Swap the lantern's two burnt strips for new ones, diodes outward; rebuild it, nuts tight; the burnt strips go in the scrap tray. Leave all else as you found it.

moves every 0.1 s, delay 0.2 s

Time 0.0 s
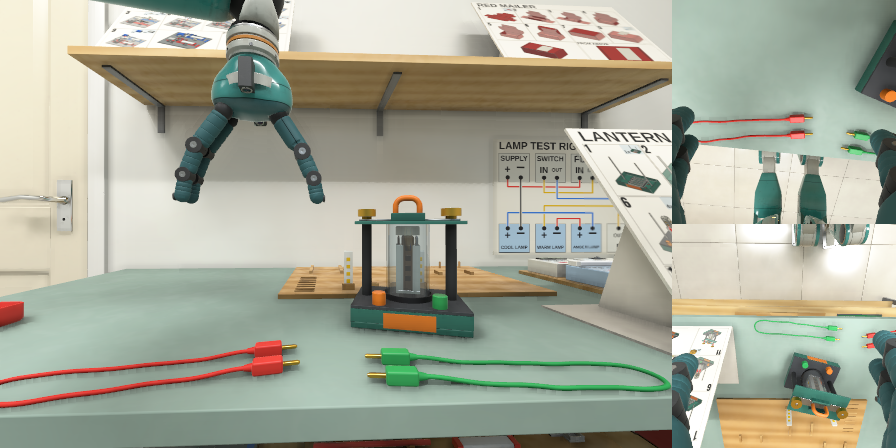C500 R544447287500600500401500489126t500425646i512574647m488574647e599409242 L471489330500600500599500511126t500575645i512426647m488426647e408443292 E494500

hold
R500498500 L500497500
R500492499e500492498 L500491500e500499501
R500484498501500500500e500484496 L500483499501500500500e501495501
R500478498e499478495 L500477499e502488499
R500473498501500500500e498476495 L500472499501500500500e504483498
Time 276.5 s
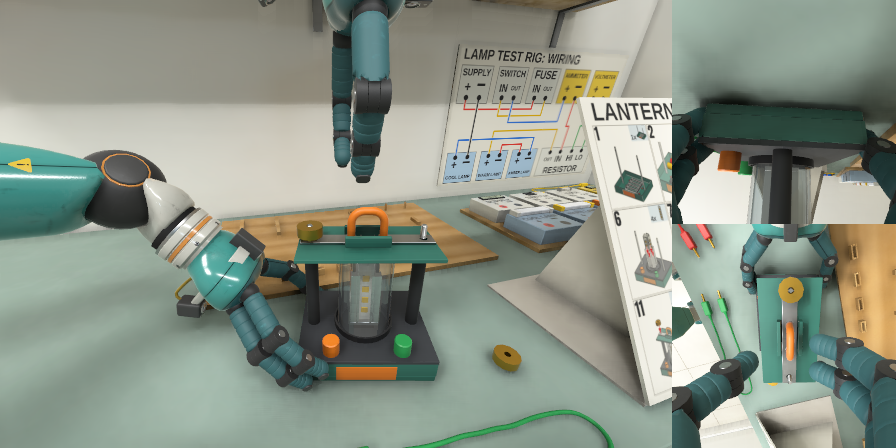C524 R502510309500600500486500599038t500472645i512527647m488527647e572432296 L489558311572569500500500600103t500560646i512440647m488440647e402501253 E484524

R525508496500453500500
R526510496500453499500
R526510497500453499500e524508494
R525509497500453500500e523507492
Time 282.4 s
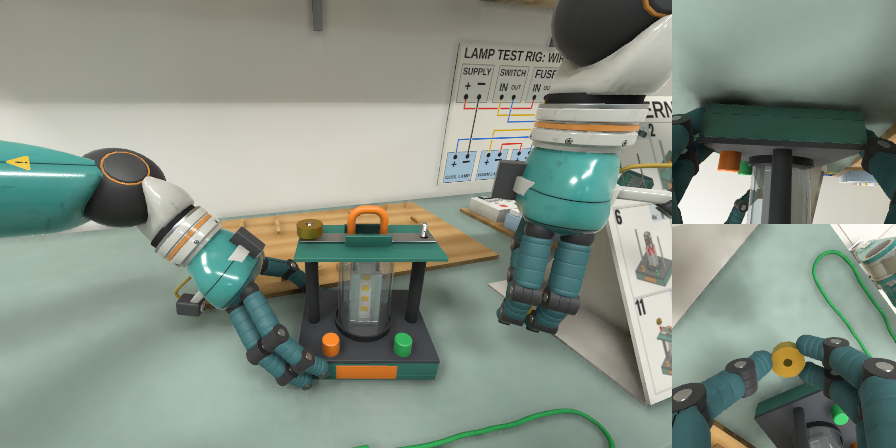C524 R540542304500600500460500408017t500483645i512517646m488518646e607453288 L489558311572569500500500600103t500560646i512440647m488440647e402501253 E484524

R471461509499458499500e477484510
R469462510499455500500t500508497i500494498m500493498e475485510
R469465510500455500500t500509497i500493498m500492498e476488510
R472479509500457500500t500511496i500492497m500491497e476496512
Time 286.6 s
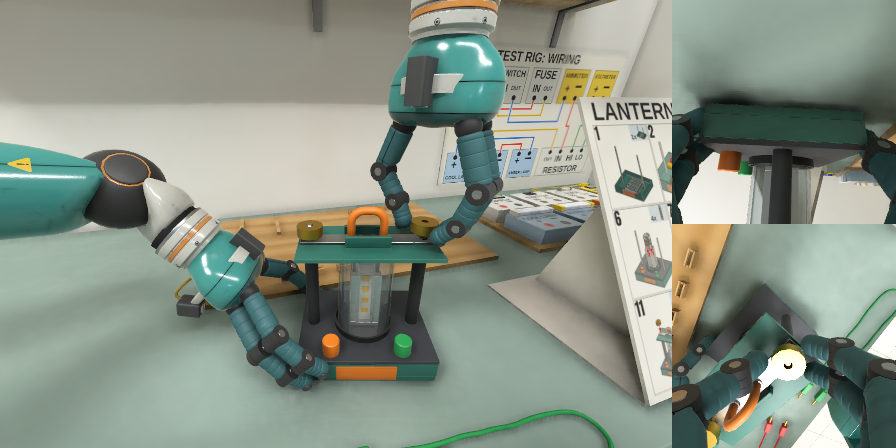C524 R517525312500600500573500432025t500479645i512521646m488522646e588450298 L489558311572569500500500600103t500560646i512440647m488440647e402501253 E484524

hold
Rm500496500
Rt500504500i500496500m500495500
Ri500496500
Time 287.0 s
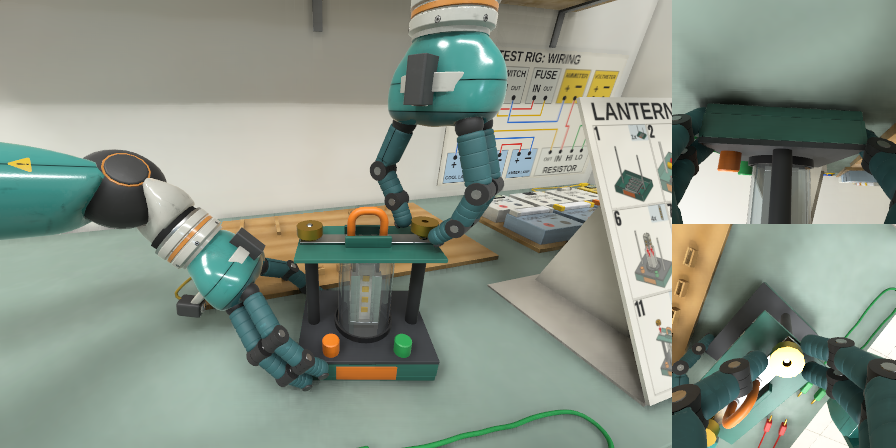C524 R517525311500600500573500432023t500480645i512520646m488520646e588450298 L489558311572569500500500600103t500560646i512440647m488440647e402501253 E484524

Rt500499500i500501500m500499500
Rt500504499i500497499m500497499
Rt500509496i500494497m500493497
Rt500512495i500491497m500491496
hold
Rt500511496i500491498m500490497
hold
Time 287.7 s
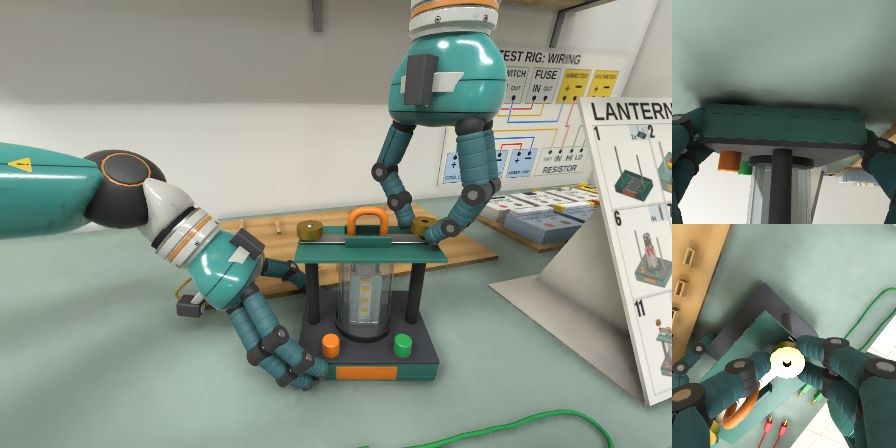C524 R517525311500600500573500432016t500483644i512517646m488517646e589450297 L489558311572569500500500600103t500560646i512440647m488440647e402501253 E484524

hold
R500499501500525500500i500492497m500491497
R500500501500550500500e499495499
R501500501500559500500
R501500501500560500500
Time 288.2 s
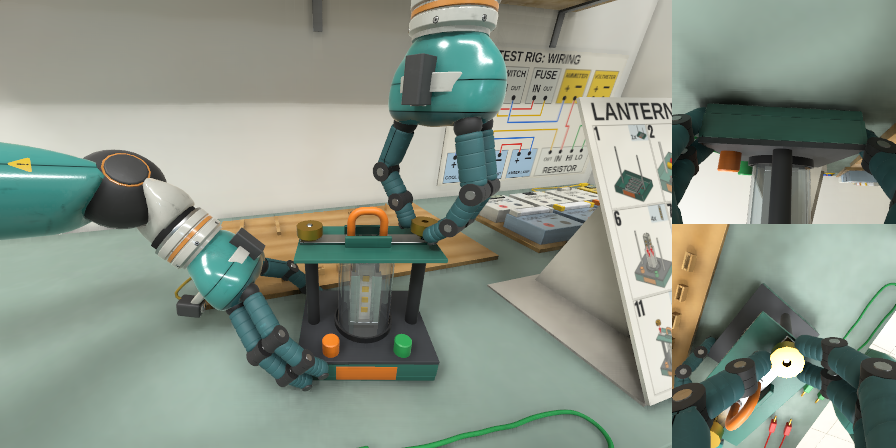C524 R517525311500600500563500422016t500483644i512516646m488516646e588450298 L489558311572569500500500600103t500560646i512440647m488440647e402501253 E484524

R501500501500560500500e500494499
R502500501500561500500
R502500500500561500500
R501500500500560500500e500493498
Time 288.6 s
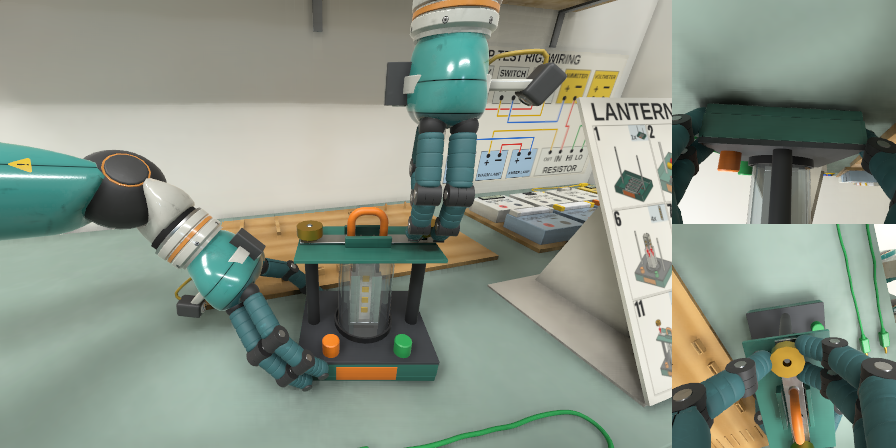C524 R517525312500600500479500402015t500483644i512516646m488516646e588448297 L489558311572569500500500600103t500560646i512440647m488440647e402501253 E484524

R501500500500561500500
R501500499500561500500
R500501501500562500500t500513495i500491497m500489497e499494498
R500502504499563500500i500496499
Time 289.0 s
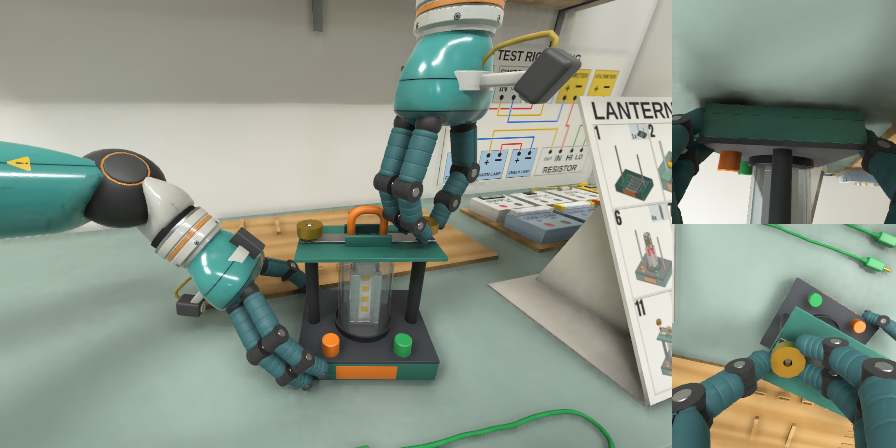C524 R518525311500600500411500455018t500482645i512516646m488518646e588445296 L489558311572569500500500600103t500561646i512440647m488440647e402501253 E484524

R501503506499564499500t500495502i500506503m500497500
R504505507499564499500t500496503i500502502m500496499e497495500 Lm500530500
R506506507499564498500t500492504i500505503m500497500e497494500
R504504504498564499500t500501500i500499500m500494498e497495500
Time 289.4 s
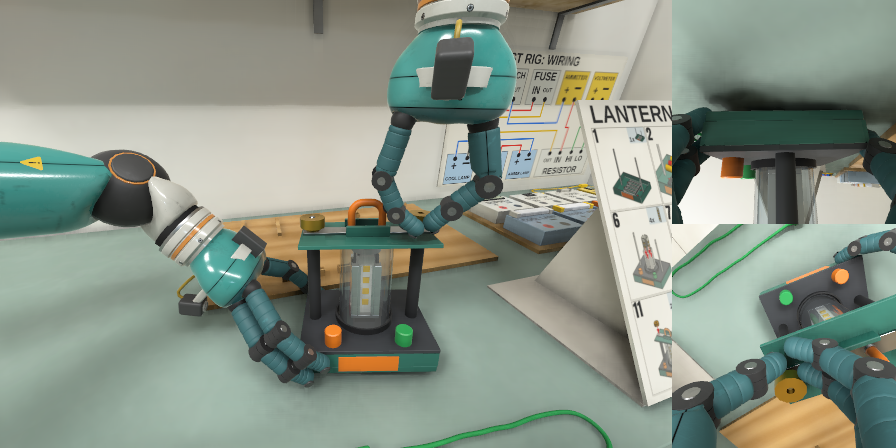C524 R517524309498600500408498539004t500492641i512509644m488518647e588443296 L489558312573569498499504600104t500562646i512440647m488441647e404501254 E484524

R502502500499563500500t500506498i500497499m500488497e496494499
R501501499499562499500t500510496i500493497m500487496
R501501499499561499500t500508497i500494498m500489497
R501501499499561500500t500505498i500496498m500492497e495493499
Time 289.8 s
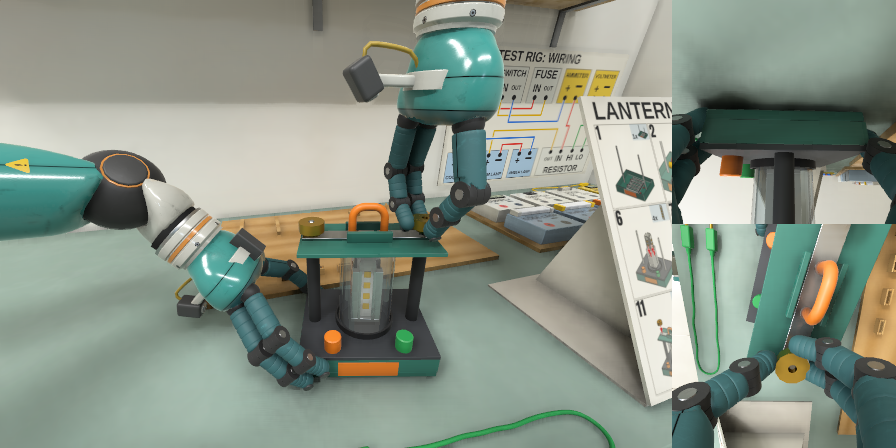C524 R517525311499600500476499597011t500487644i512512646m488520647e586440295 L489558311572569501499499600103t500561646i512440647m488441647e402501253 E484524

R501501499500561500500t500499500i500499500m500498500
R501501499499553499500t500498500i500502500m500502500
R501499499499511499500t500494501i500505501m500504500
R502498498500466499500t500494501i500507501m500504500e502503500
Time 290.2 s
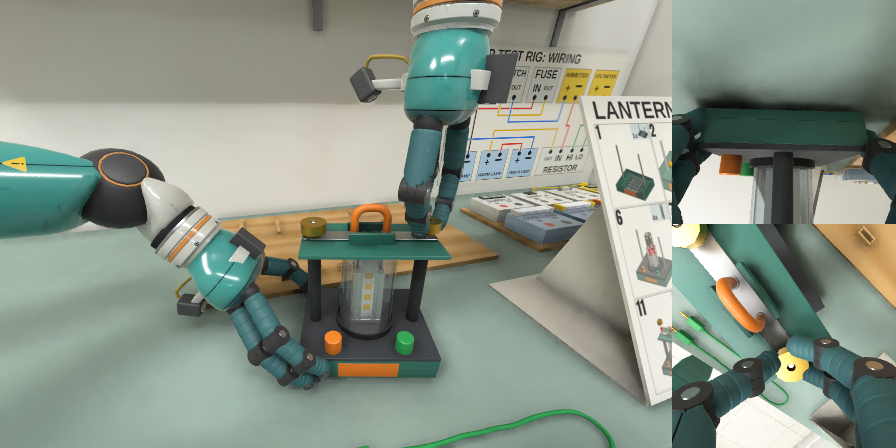C524 R517525311499600501562500579008t500489644i512510645m488519647e584437295 L489558311572569502500498600103t500561646i512440647m488441647e402501253 E484524

R502498498500444500500t500492501i500510501m500506500
R502499499500439500500t500491501i500510500m500504500e504505500
R501499500500438500500t500494500i500508499m500501499
R500497500500439500500t500497500m500497499
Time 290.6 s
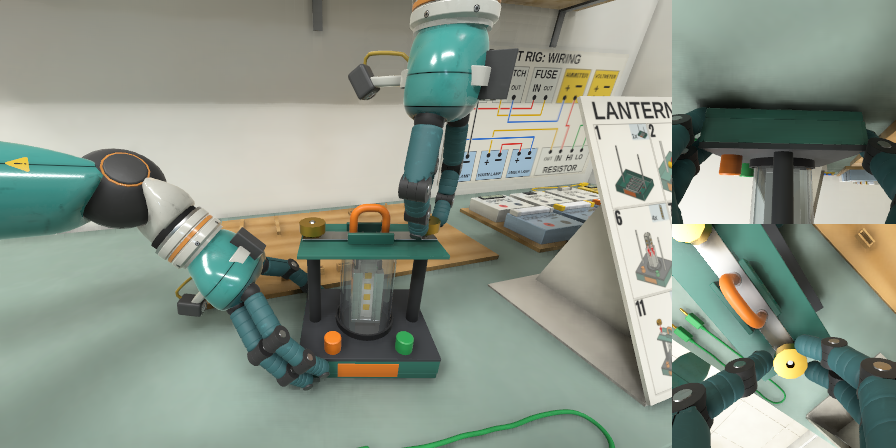C524 R517524311500600501541500591022t500482645i512518647m488524647e585438295 L489558311572569501500499600103t500561646i512440647m488441647e402501253 E484524

R500495500500439499500i500500501e503504501
R500494500500439499500i500498501e502502500
R500496500500440500500e503504500
R500499501500440500500e503505500
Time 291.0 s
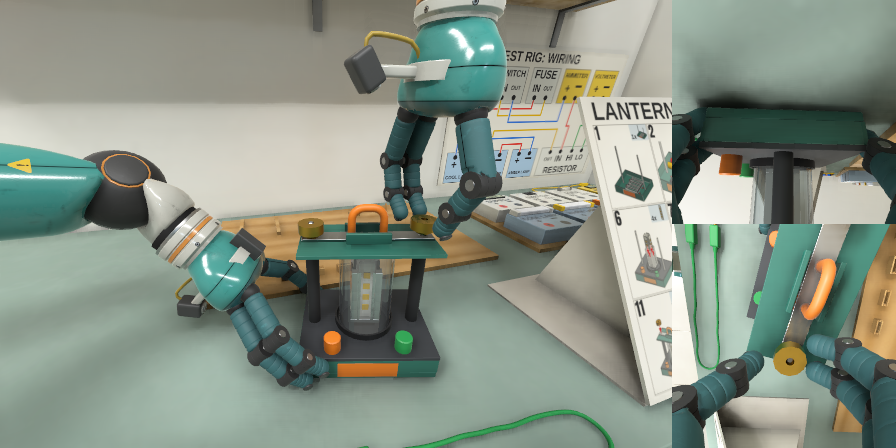C524 R517523311500600500452499588031t500476645i512525646m488524647e586440295 L489559311572569501499500600103t500561646i512440647m488441647e402501253 E484524

R501501501500440499500
R500500501500439500500
R500501501499440500500e502506502
R500501501500440500500
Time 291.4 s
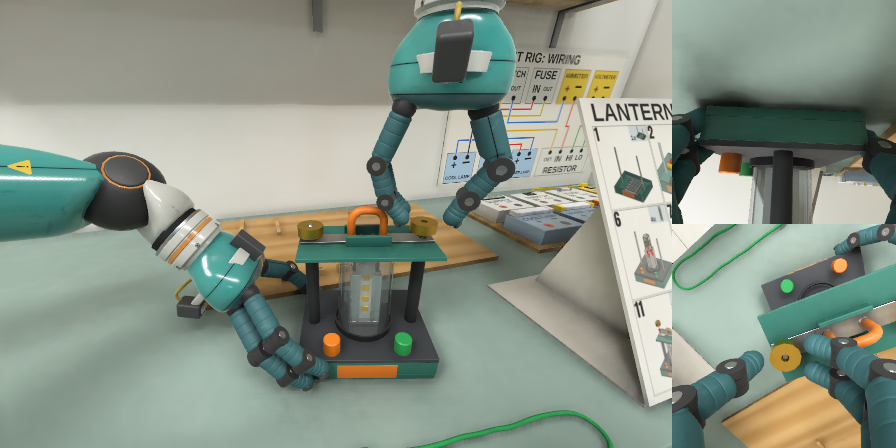C524 R518522311500600501402500517029t500476645i512523647m488523647e588443295 L489559311572569501499500600103t500561646i512440647m488441647e402501253 E484524

R500501501500439500500
R500502500500440500500e501505501
R499505500500440500500
R499507500501439500500
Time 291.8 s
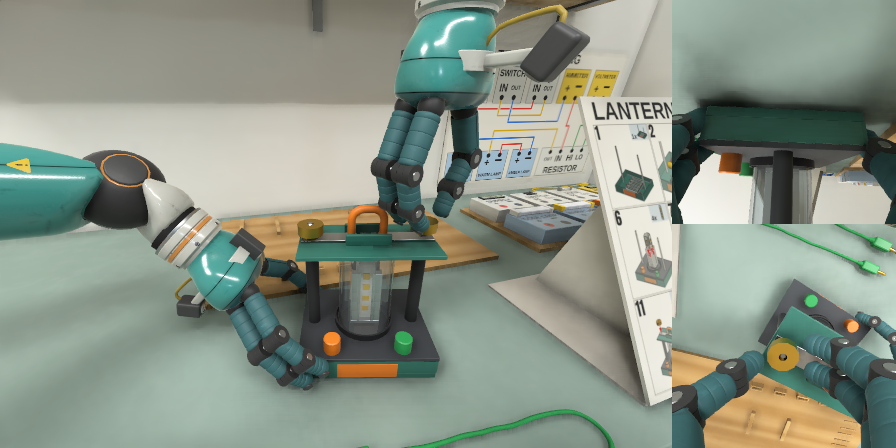C524 R518522311500600500425500434029t500476645i512523647m488523647e589446296 L489559311572569501499500600103t500561646i512440647m488441647e402501253 E484524

R499506501501440500500e500506502
R499503500500440500500t500503500i500495500m500496500e499503502
R499502500500439500500t500504500i500494500m500495500
R499502500500444500500m500495500
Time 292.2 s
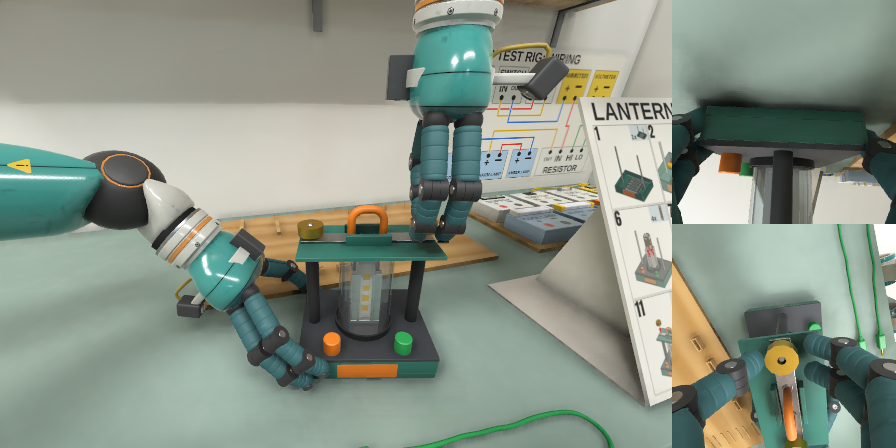C524 R517525311500600500505500400029t500476645i512523647m488523647e589449297 L489559311572569501499500600103t500561646i512440647m488440647e402501253 E484524

R500501500500465500500t500504500i500495499m500495500
R500501500500487500500t500501500i500499500m500499500
Rt500505498i500496498m500497498
Rt500509496i500492497m500494497
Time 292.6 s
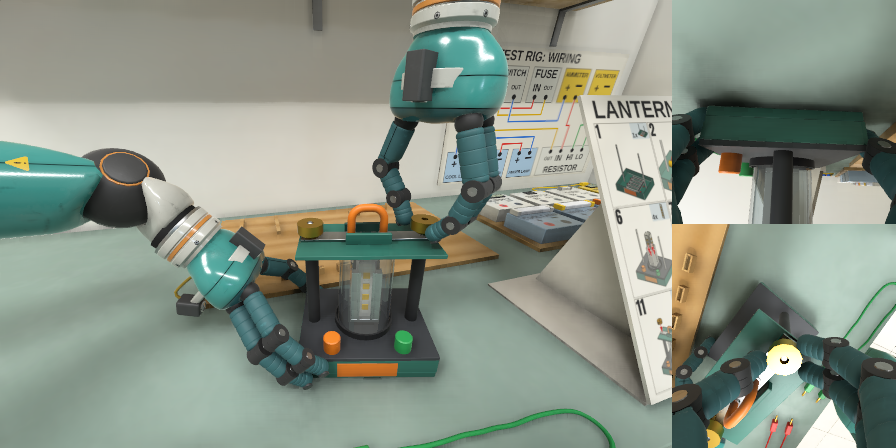C524 R517525311500600500571500430021t500480645i512517647m488518647e589451298 L489558311572570501499500600103t500561646i512440647m488440647e402501253 E484524

R500500500500505500500t500512495i500490496m500492497
R500500500500525500500t500511496m500494498e498495499
R500500501500547500500t500509497i500492497m500496499
R500500501500558500500t500507498i500493498m500498500
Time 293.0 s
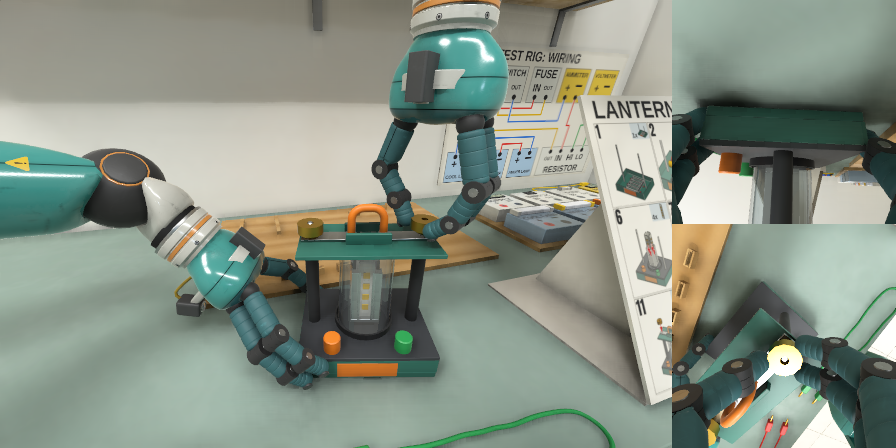C524 R517525311499600500571500430017t500481644i512516646m488514645e589451298 L489558311572569501499500600103t500561646i512440647m488440647e402501253 E484524

R500500501500561500500t500508498i500492498m500497500e497495499
R500500501500560500500t500510497m500495499
R500500501500560500500t500511496i500490497m500494498
R500501501499560500500e498495500
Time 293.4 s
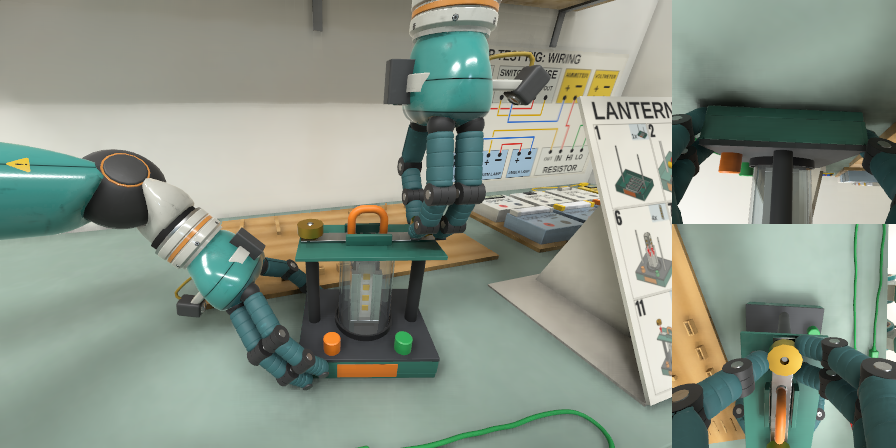C524 R517525312500600500501500400017t500481645i512516646m488515645e588449297 L489559311572569501499500600103t500561646i512440647m488440647e402501253 E484524

R500500501499561500500t500510496i500489496m500493498
R501500500500561500500
R501500500500560500500t500511496m500494498e499494498
R501501502500563500500m500491497
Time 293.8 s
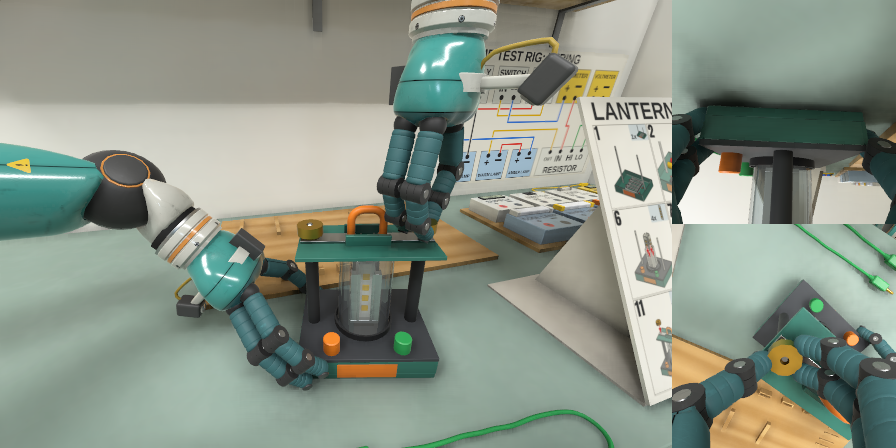C524 R517525312500600500422500437014t500483644i512515646m488513645e588447297 L489559311572569501499500600103t500561646i512440647m488440647e402501253 E484524

R500503505499565500500t500503500i500505502m500497500
R501504507499565499500t500499501i500506503m500497499e496496501
R505505508499564498500t500500501i500502501m500494498e496494500
R507506508499564498500t500499501i500502501m500499500e497496500
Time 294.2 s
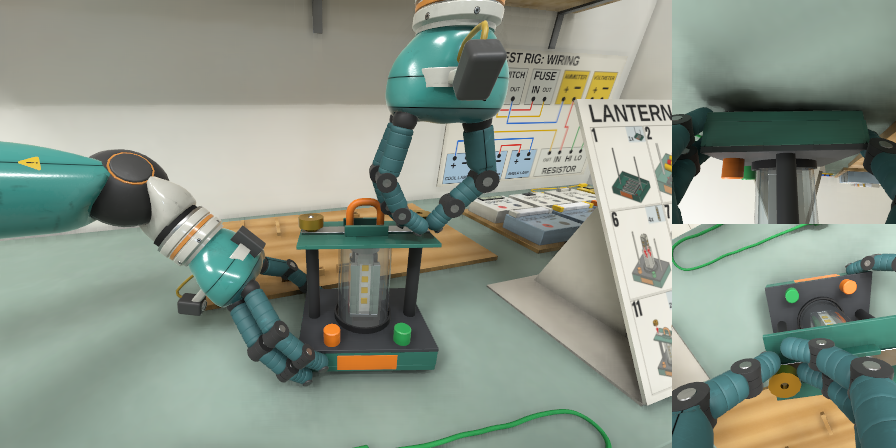C524 R517524311498600500402498518005t500489642i512507643m488516646e588445296 L489558312572569499499503600104t500562645i512441647m488442647e403501254 E484524

R506504504499563499500t500504499i500499500m500492498e498495499
R506505502498563499500t500508497i500500501m500486496e499495499
R503501499499562499500t500509496i500495498m500487496e498494498
R503501499499561499500t500508497m500489497
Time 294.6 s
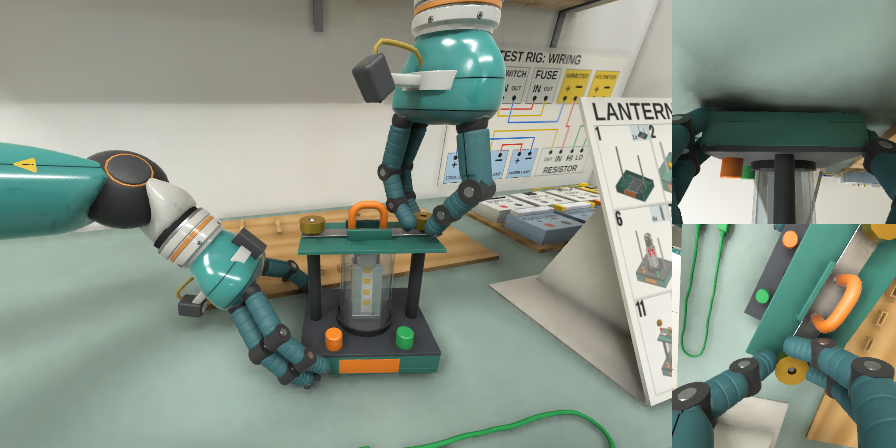C524 R517525312499600501455499589011t500486644i512509645m488520647e587442296 L489559311572569501499500600104t500561645i512440647m488441647e402501253 E484524

R502501499500560500500t500504498i500498499m500493498e498493498
R502501499500561500500t500500501i500501500m500498499
R502500498499553499500t500498501i500502501m500501500
R502498498499511499500t500497501i500504501m500502500e499497499
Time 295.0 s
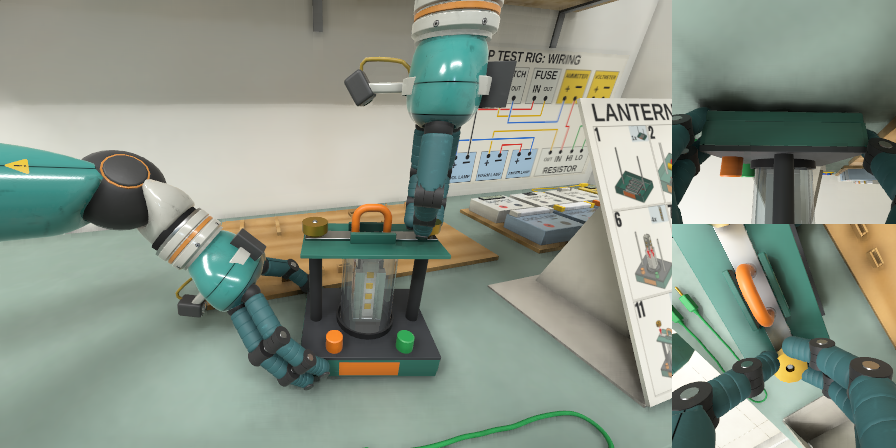C524 R517526312499600501542500591007t500489644i512507644m488518647e585440295 L489559311572569502499498600104t500561645i512440647m488441647e402501253 E484524

R501497497499466499500t500495500i500504500m500504500
R501498497500444500500t500495500i500505500m500505500
R502499499500439500500t500492500i500510500m500506500e505505500
R502498499500438500500t500493501i500510500
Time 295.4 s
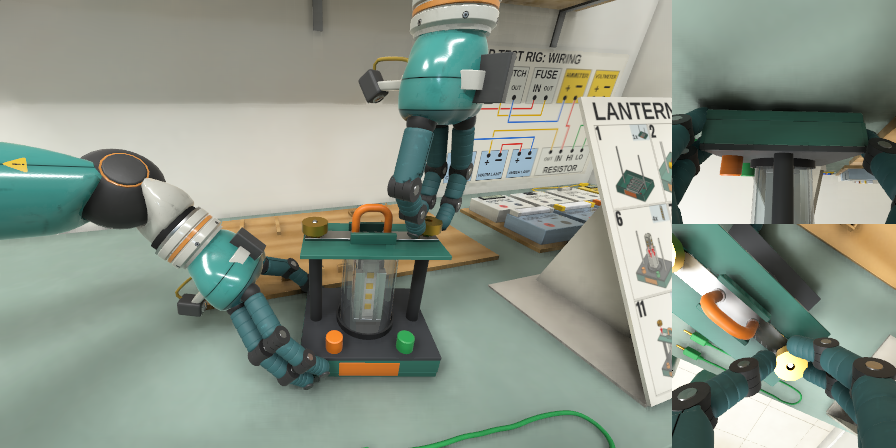C524 R517525312500600500559500581014t500485645i512512646m488521647e585439295 L489558311572569502500498600103t500561645i512440647m488441647e402501253 E484524

R501496499500439500500i500509500m500501500
R500495499500439500500i500506500m500496500e503504501
R500494500500440500500i500501500e502502500
R500496501500439500500i500498500e502503500
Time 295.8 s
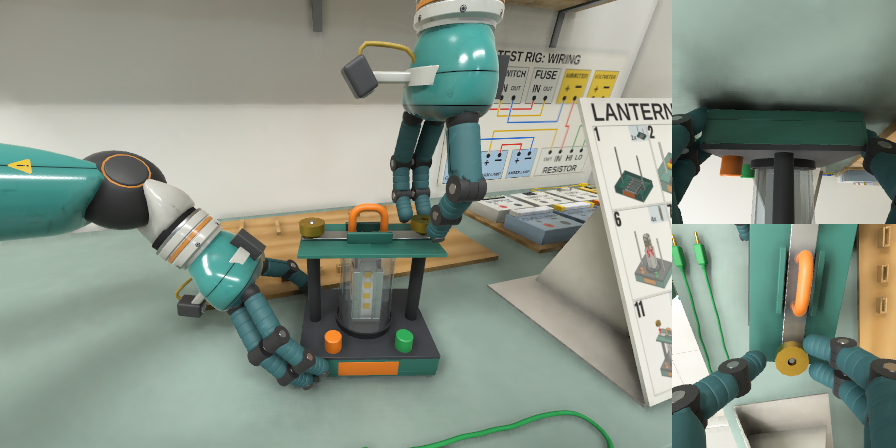C524 R518524311499600500473500596030t500477645i512523646m488527647e587442295 L489559311572569501499499600103t500561645i512440647m488441647e402501253 E484524

R501498501500440500500i500497500
R500501500500439499500
R500501501500440500500e501506502
R500500501500440500500
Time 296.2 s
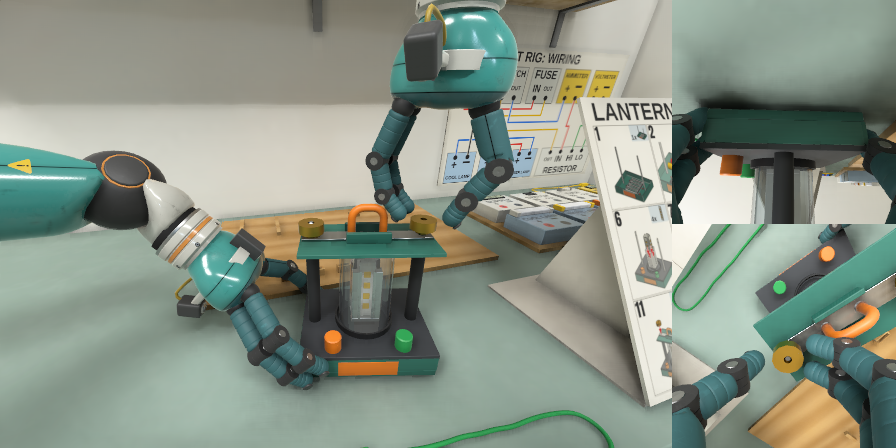C524 R518522311500600500408500539029t500477646i512524646m488523647e588443295 L489559311572569501499500600103t500561645i512440647m488441647e402501253 E484524

R500500501501440500500
R499501501501439500500e501505501
R499503500500439500500
R499505500500440500500
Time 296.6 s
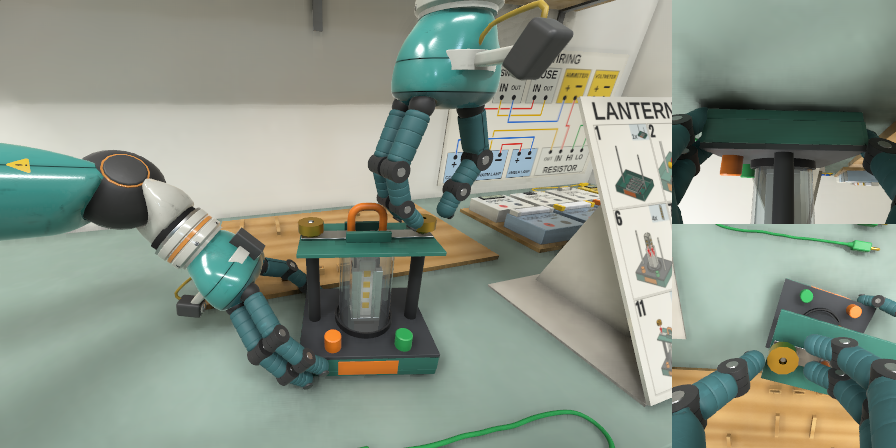C524 R518522312500600500412500452029t500477646i512523646m488522647e589446296 L489559311572569501499500600103t500561645i512440647m488441647e402501253 E484524

R500507500500440500500e500507502
R500505500500439500500e499504502
R499503500500440500500i500496501m500495500e499505502
R499503499500440500500m500494500
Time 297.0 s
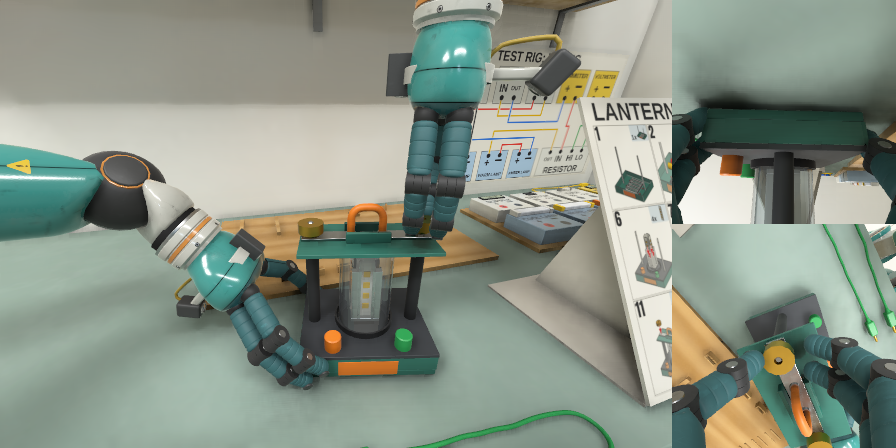C524 R518524312500600500483500402029t500476646i512523646m488522647e589449297 L489559311572569501499500600103t500561645i512440647m488441647e402501253 E484524

R499502500500444500500i500495500m500494500
R500501500500465500500i500494500m500495500
R500500500500487500500t500505499i500496499m500497499
Rt500510497i500494497m500494497
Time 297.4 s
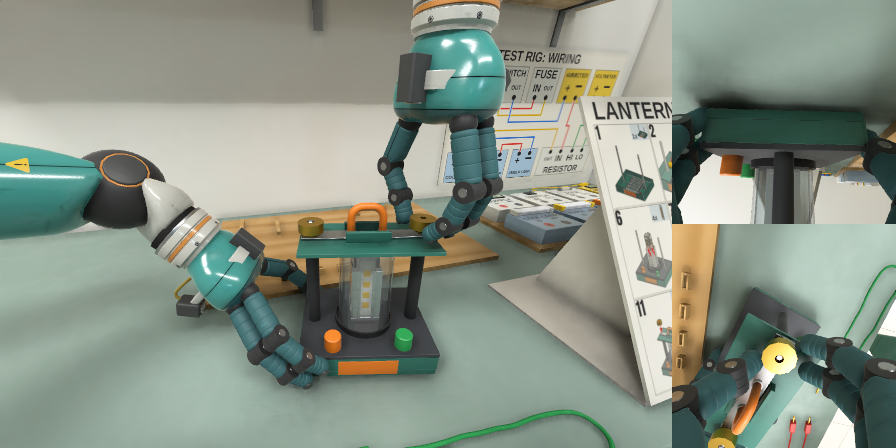C524 R517525312500600500565500424025t500476646i512519647m488517647e589451298 L489559311572569501499500600103t500561645i512440647m488441647e402501253 E484524

Rt500503500i500498500m500499500
Rt500500499i500499500
Rt500499500i500501500m500503501
Rt500499500i500504500m500506500
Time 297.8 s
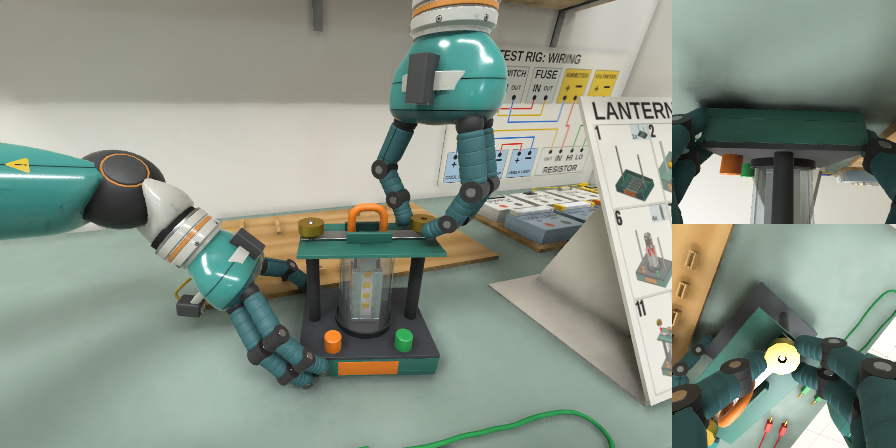C524 R517525312500600500573500432018t500479645i512516646m488513646e589452298 L489559311572569501499500600103t500561645i512440647m488441647e402501253 E484524

Rt500499500i500506500m500508500
Rt500499500i500506500
Rt500499500
hold
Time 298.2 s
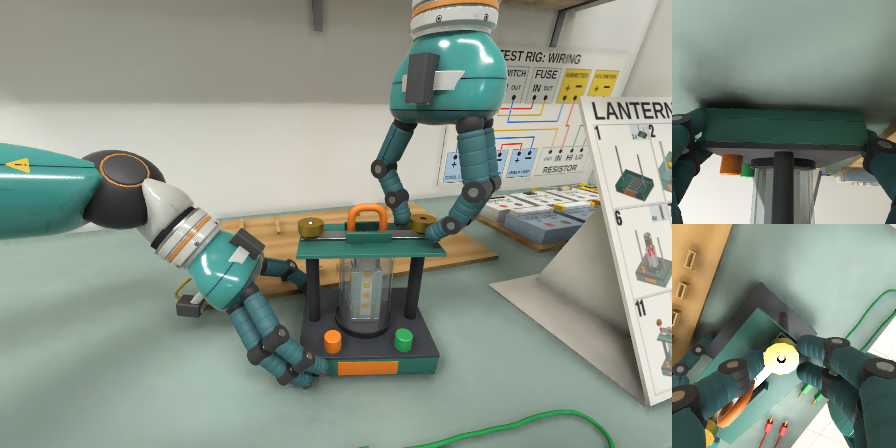C524 R517525312500600500573500432024t500477645i512519647m488518647e589452298 L489559311572569501499500600103t500561645i512440647m488441647e402501253 E484524

R499500502
R499500504t500504500i500496500m500495500
R499500503
Rt500505500i500495500m500495500
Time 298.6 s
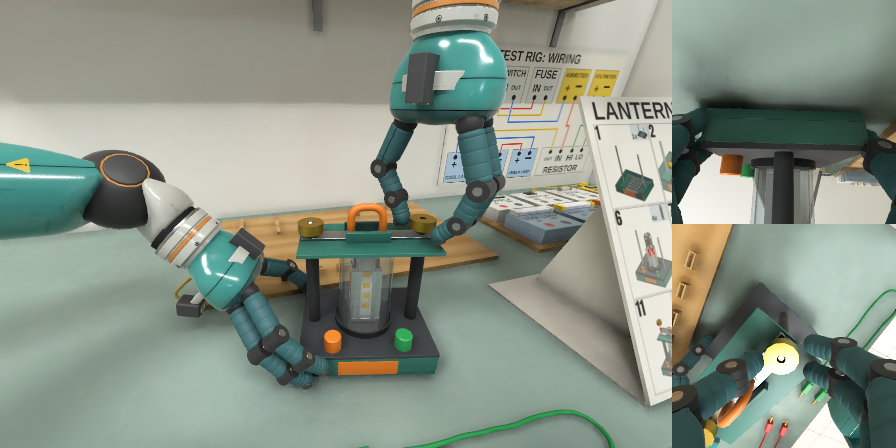C524 R517525312500600500573500432029t500476645i512523646m488522647e589452298 L489559311572569501499500600103t500561645i512441647m488441647e402501253 E484524

Rt500505500i500495500m500495500
Rt500501500i500499500m500499500
Rt500504498i500497499m500496498
Rt500509496i500493497m500492497
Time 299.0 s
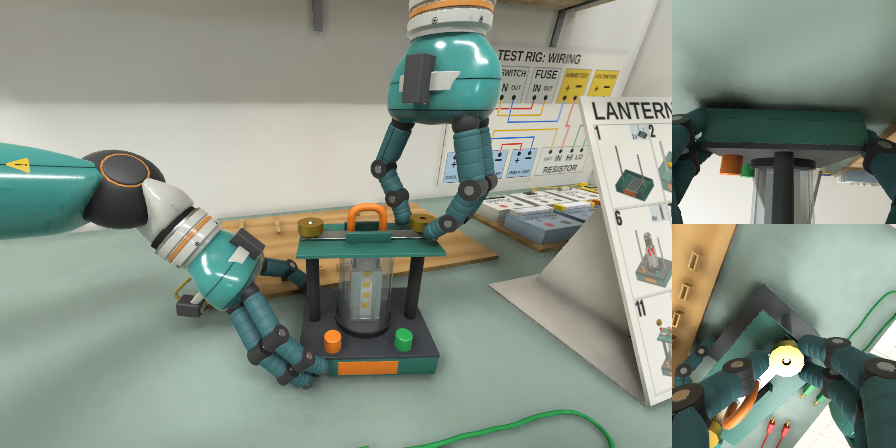C524 R517525313500600500573500432020t500481645i512518647m488518647e589452298 L489559311572569501499500600103t500561645i512441647m488441647e402501253 E484524

Rt500512495i500491496m500490496
R500500501
Rt500512496i500491497
Rm500491497
Rt500511496
hold
R500500500500504500500
R501500501500525500500e499495499
R501500501500547500500
R502500501500558500500
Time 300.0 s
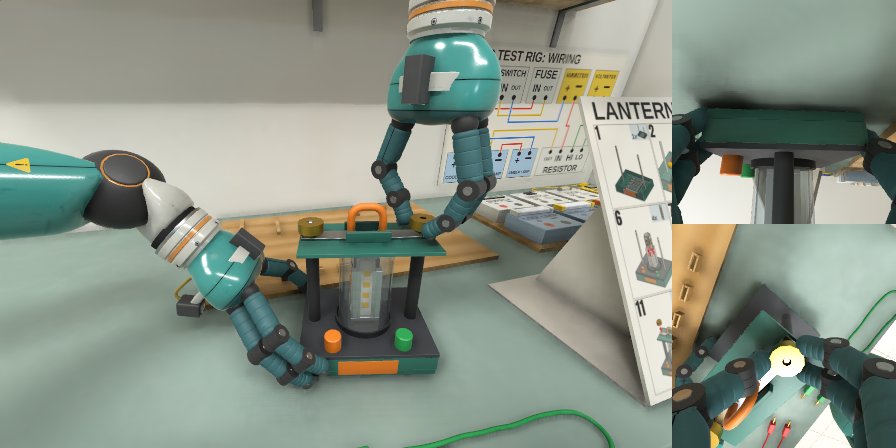C524 R517525313500600500571500430017t500483645i512517646m488516646e589452298 L489559311572569501499500600103t500561645i512441647m488441647e402501253 E484524

R502501501500560500500e500495499
R502501501500560500500
R503500501500561500500
R502500500500561500500t500508497i500492498m500493498e499494498
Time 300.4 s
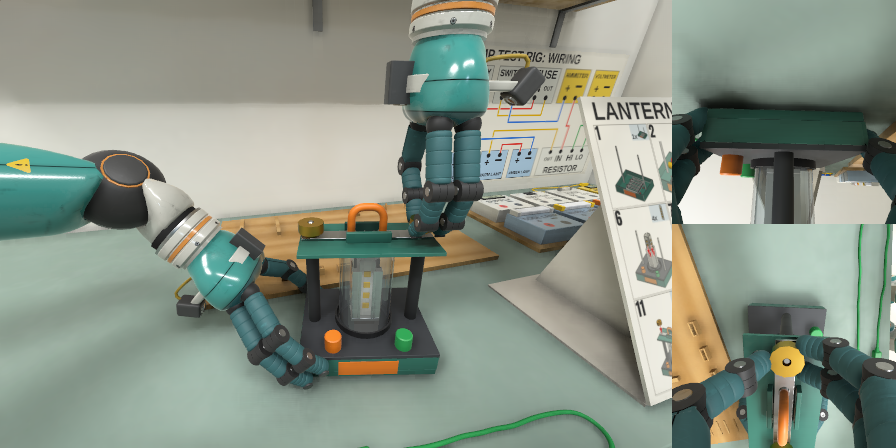C524 R517525313499600500502500400016t500483645i512517646m488516646e589450297 L489559311572569501499500600103t500561645i512441647m488441647e402501253 E484524

R501500499500561500500m500492498
R501500499500560500500
R501500499499560500500m500492497e499494499
R500501499499560500500t500511496
